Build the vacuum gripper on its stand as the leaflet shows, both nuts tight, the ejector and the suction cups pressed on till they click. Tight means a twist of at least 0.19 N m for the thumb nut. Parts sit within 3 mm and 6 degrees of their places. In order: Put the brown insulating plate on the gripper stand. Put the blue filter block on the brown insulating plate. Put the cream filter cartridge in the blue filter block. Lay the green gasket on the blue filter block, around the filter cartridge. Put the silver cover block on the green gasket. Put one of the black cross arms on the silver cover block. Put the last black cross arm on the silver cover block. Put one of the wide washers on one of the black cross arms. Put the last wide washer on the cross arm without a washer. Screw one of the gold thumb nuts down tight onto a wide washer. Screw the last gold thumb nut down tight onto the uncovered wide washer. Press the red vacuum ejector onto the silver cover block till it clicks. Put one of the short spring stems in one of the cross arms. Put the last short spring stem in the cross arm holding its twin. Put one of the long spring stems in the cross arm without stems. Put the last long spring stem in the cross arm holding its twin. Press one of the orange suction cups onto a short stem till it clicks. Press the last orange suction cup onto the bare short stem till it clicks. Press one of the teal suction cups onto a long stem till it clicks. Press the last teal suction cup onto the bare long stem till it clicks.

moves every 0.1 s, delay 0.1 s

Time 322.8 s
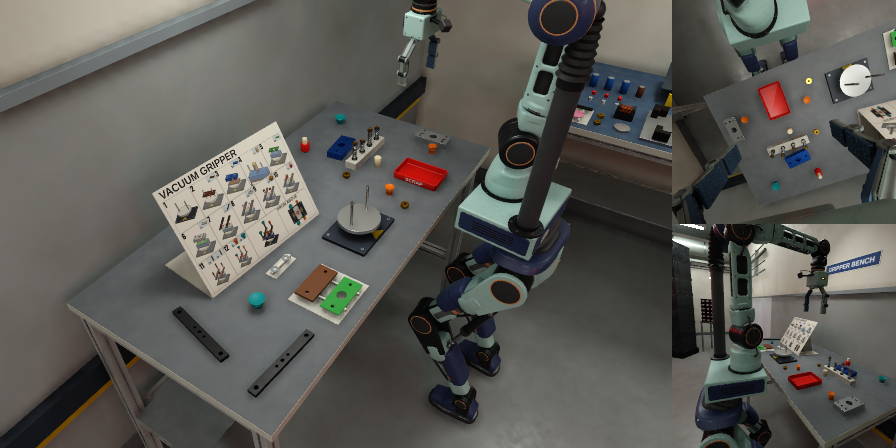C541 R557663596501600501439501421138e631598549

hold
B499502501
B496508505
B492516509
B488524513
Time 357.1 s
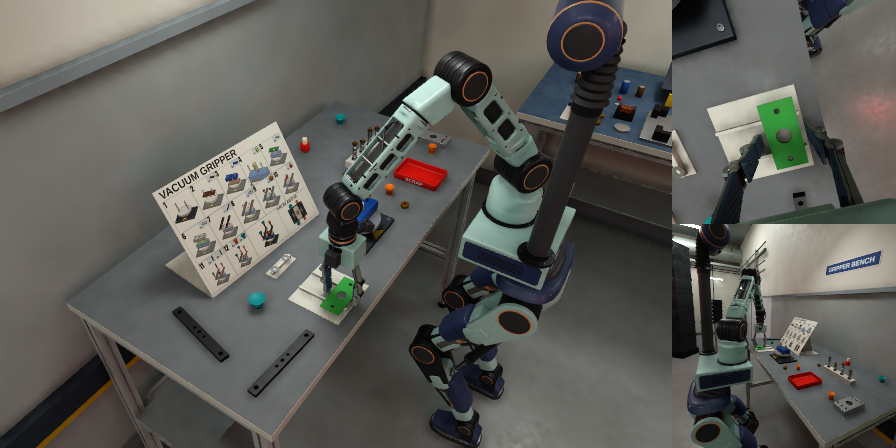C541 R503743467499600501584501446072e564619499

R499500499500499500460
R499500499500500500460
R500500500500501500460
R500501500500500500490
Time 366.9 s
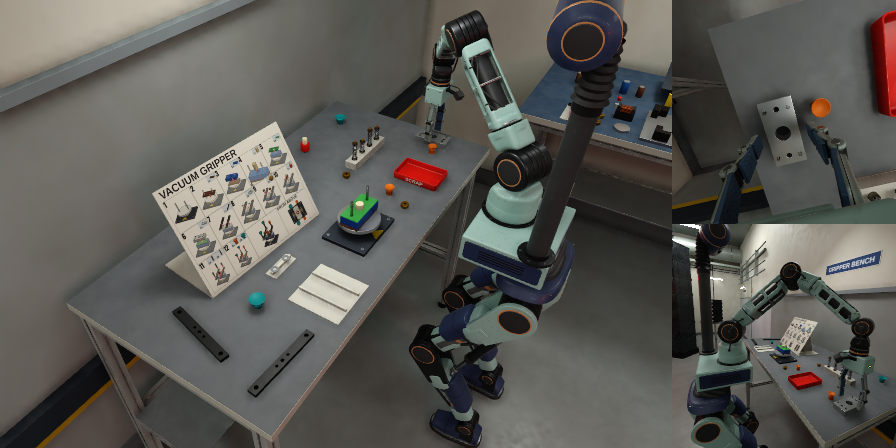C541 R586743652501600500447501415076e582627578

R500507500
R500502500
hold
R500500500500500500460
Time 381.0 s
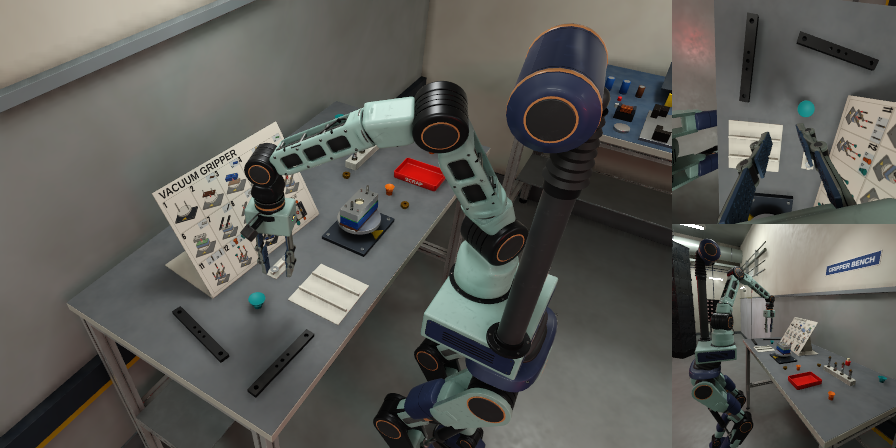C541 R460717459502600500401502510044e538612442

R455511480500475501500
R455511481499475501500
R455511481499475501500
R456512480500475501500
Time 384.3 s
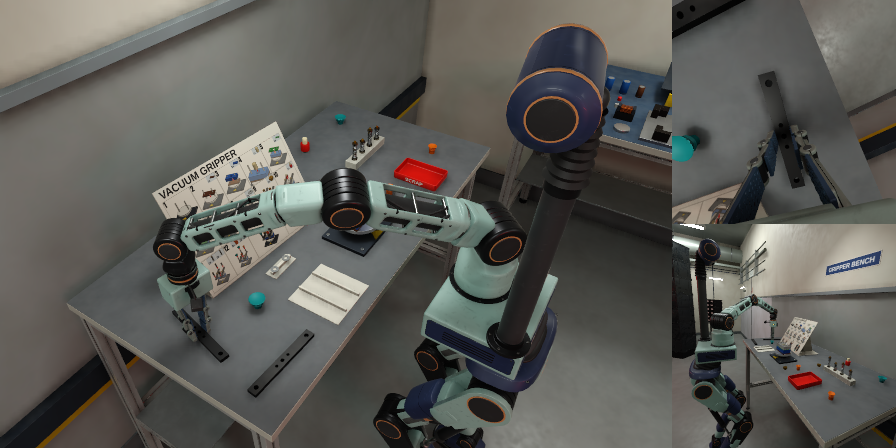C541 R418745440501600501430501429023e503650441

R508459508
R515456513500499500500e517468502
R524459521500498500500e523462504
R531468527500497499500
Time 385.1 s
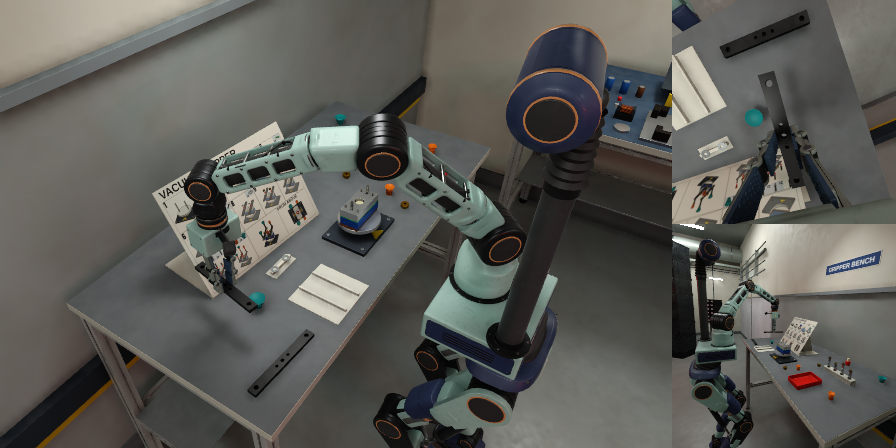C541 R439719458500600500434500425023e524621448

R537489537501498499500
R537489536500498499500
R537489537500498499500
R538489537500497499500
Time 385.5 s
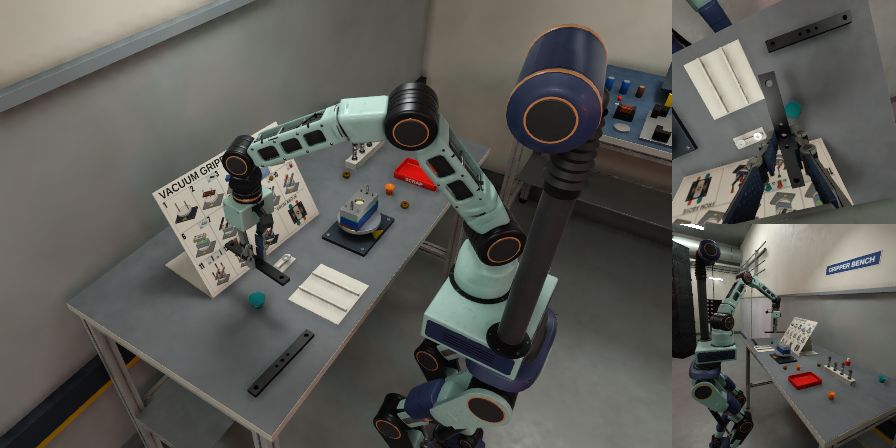C541 R456715474500600500436500423023e537611455

R538490536500497499500
R539490536500498499500
R539491536500498499500
R539491535501498499500
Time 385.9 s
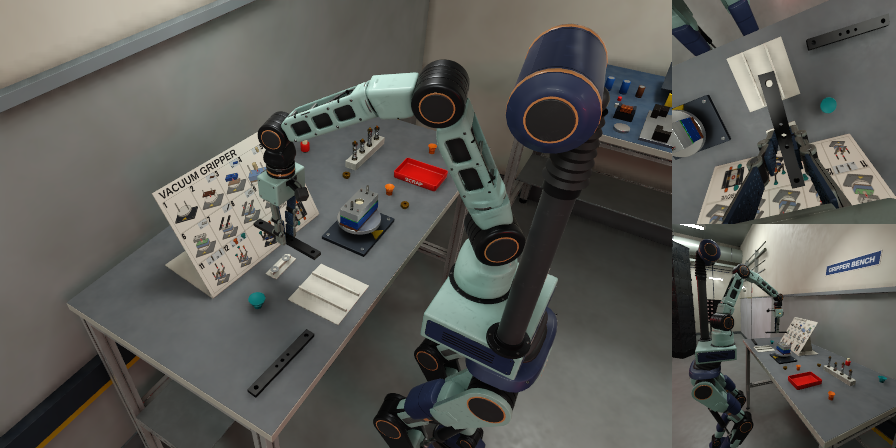C541 R473711489500600500439500420023e550604460

R538490535501498499500
R537489535500497499500
R538489535500497499500
R539490534500498500500
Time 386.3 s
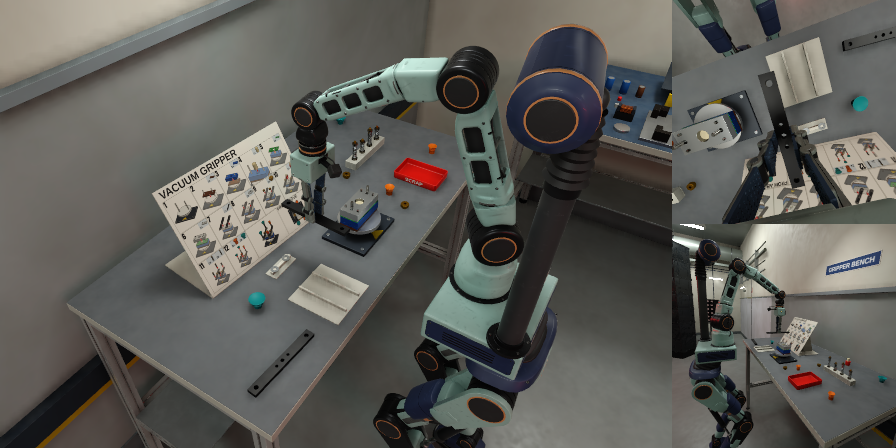C541 R489706505500600500443501418023e560601464

R539490534500498500500
R535493533500498499500
R528503528501498499500
R521512520501498499500
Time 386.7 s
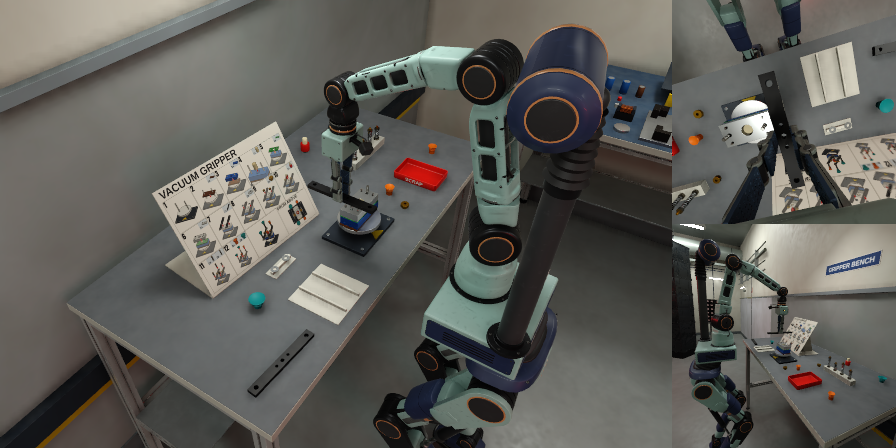C541 R506703519500600500445500416023e567600466

R512516511
R504516504
R501511500
hold
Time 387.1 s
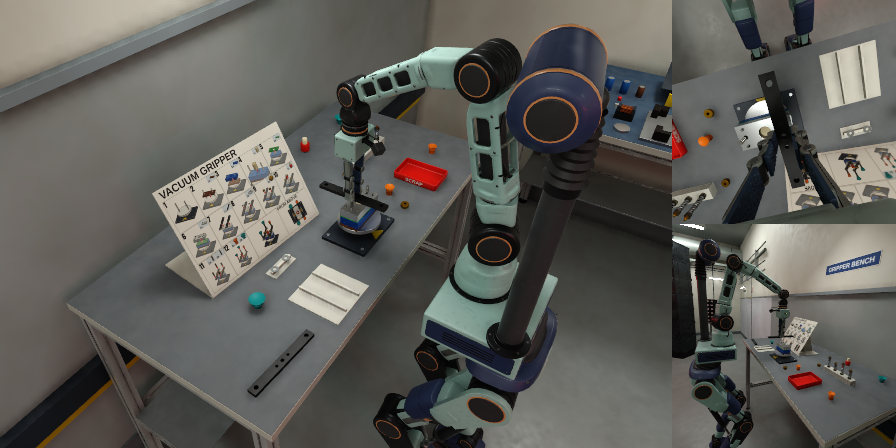C541 R511710523501600501447501416023e565600467

hold
hold
R498501501
R497503502
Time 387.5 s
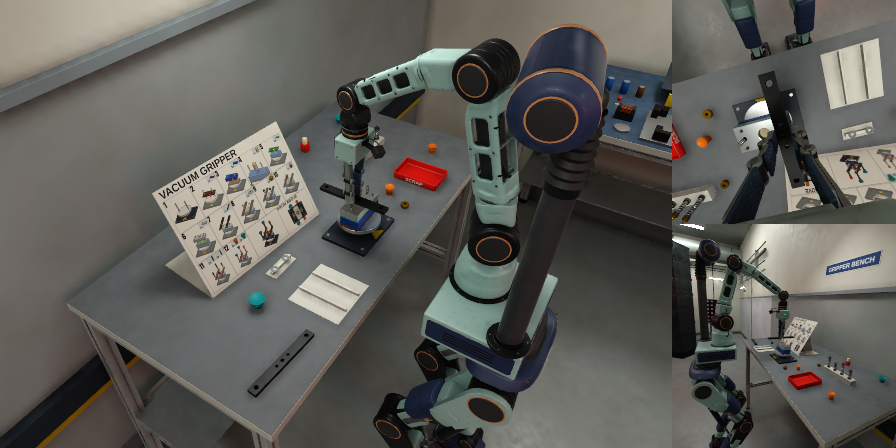C541 R510710523501600501447501415023e565600467

R498504501
R499503500e495500498
R500504500
R500506500
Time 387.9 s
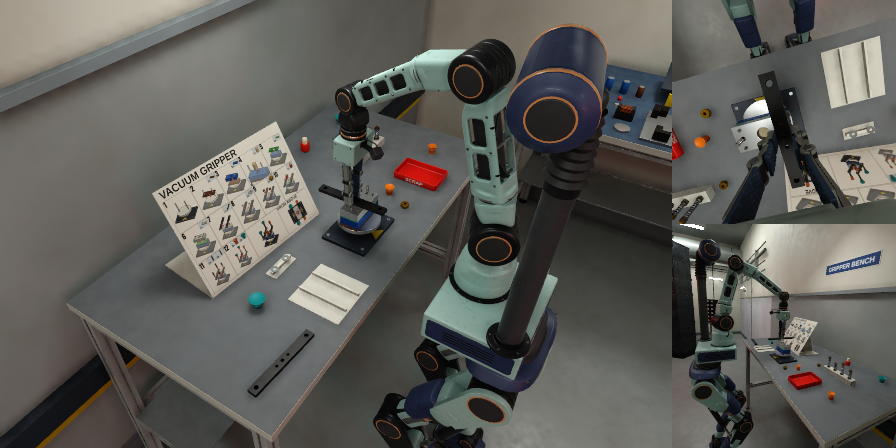C541 R510712523501600501447501415023e562600467

R500504501
hold
R500499500
hold
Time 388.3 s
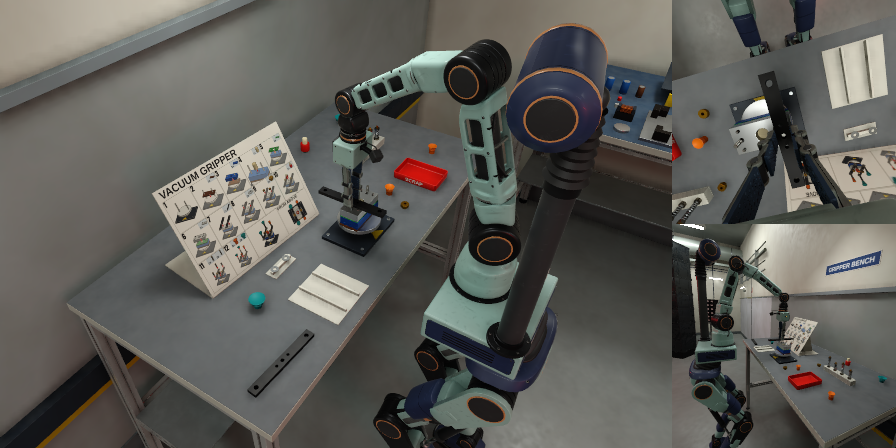C541 R510713524501600501447501416023e562601467

R500500500
R500503500
R500507500
R499508500
R499508500
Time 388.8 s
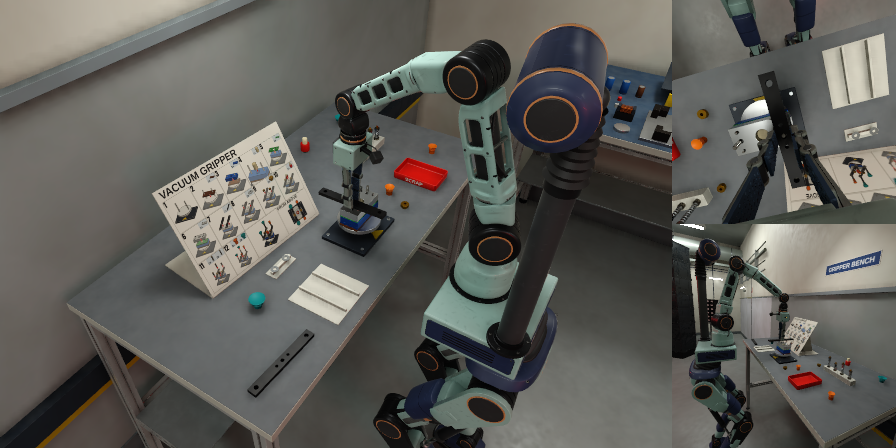C541 R510716524501600501446501416023e560601468

R500508500
R500507500
R500504500
hold
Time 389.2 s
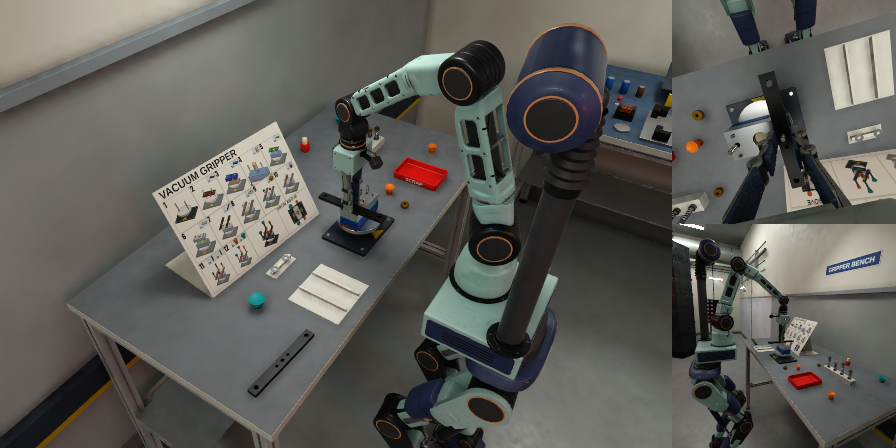C541 R510719523501600501447501415023e559602468

hold
R500501500500499500517
hold
R500500500500500500500
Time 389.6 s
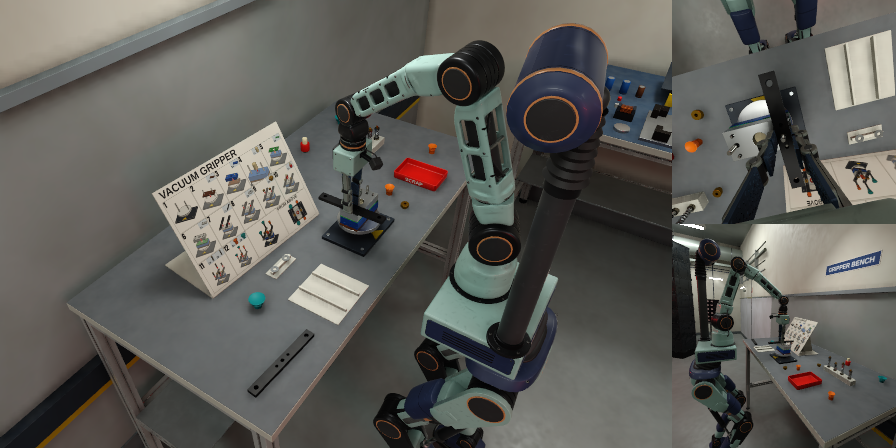C541 R510719524501600501447501415035e559602468

hold
R500500500
hold
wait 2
R500486499500499500500
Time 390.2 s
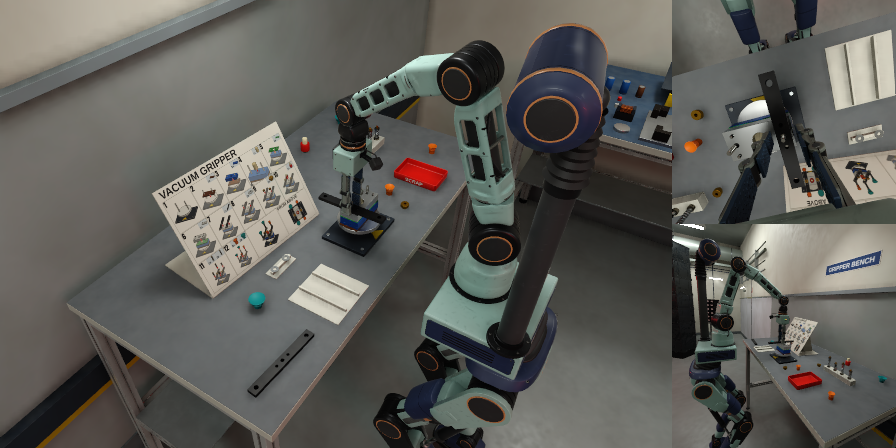C541 R510719524501600501447501415040e559602468

R498473496500497500504
R494470487500495500500
R489476477500493500500
R488488472500488500500
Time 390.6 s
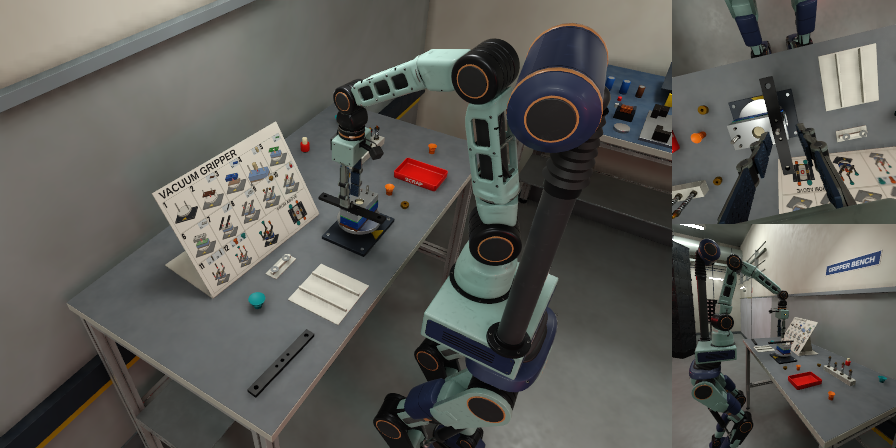C541 R507707518500600501453501412044e567599465

R488501470500482500500
R485509462499480499500
R482511454499480500500
R480512449500480500500
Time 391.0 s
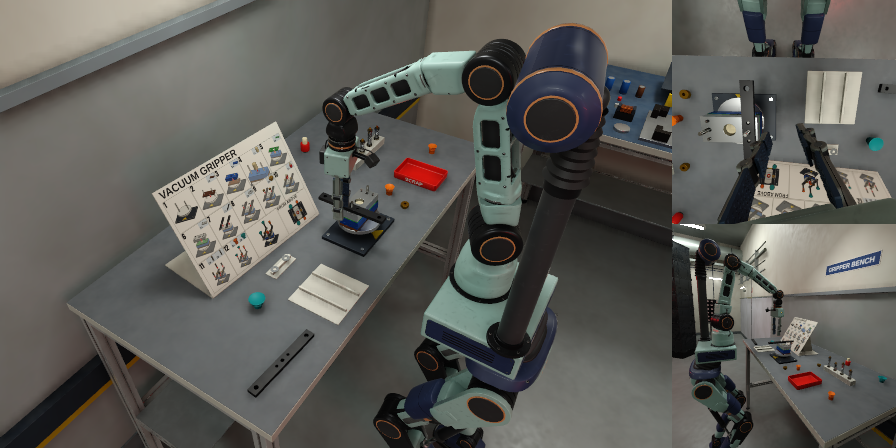C541 R500710502501600501480501402044e568599463

R480511450500481500500
R480512450499481500500
R481513449499480500500
R481512448499481500500
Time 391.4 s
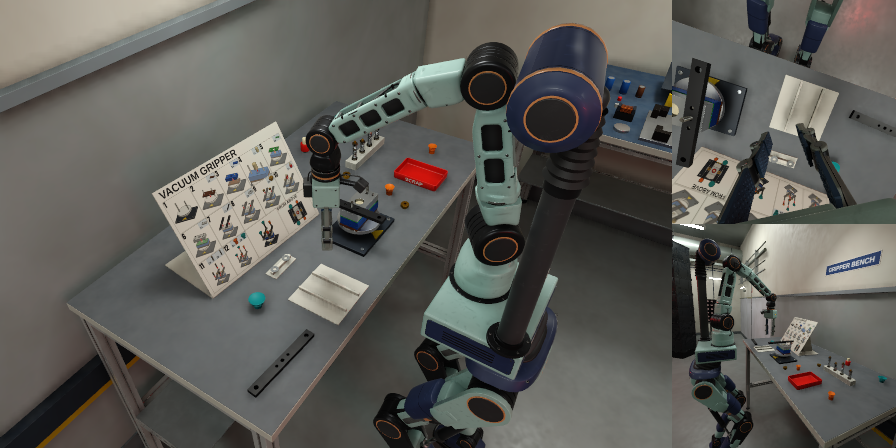C541 R492715480501600502510502400044e564600460

R480510448499481501500
R480510449499481501500
R480510449499481500500
R480511450500481500500e480508484
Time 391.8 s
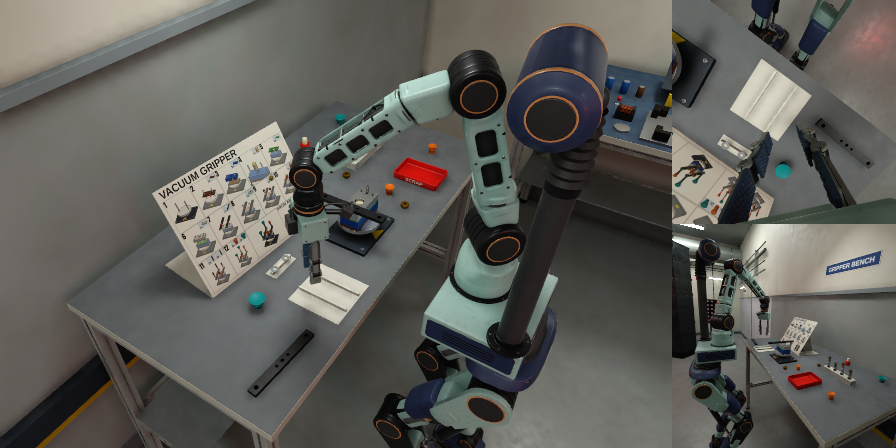C541 R483720457501600501538501407044e556602455

R479511449500480501500e479509482
R480510450499481501500
R480510451499481500500
R482510456499480500500
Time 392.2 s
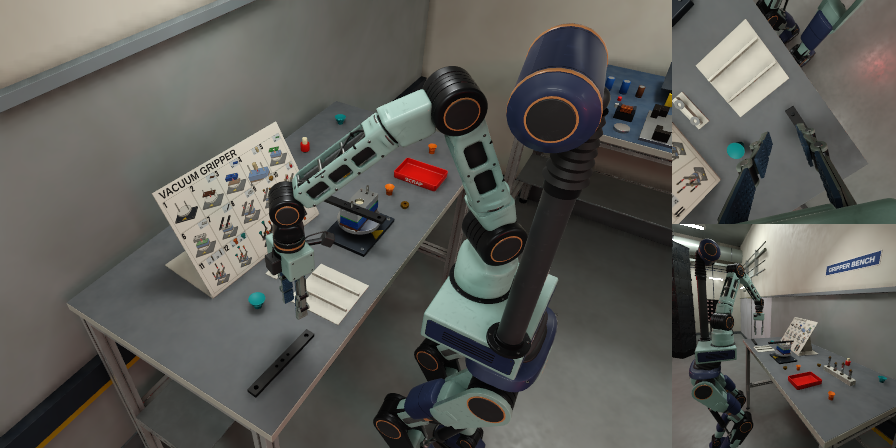C541 R474724435500600502563501422044e546607448

R484511461499481501500
R488518470499486501500
R492525478499491501500
R495525488499495501500
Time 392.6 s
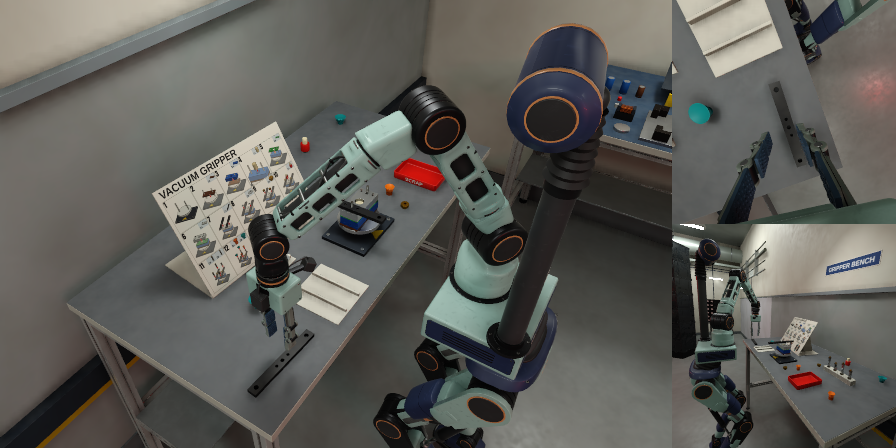C541 R468732421500600501579501438044e537612442

R498520496
R500511500500499500500
hold
R500500500
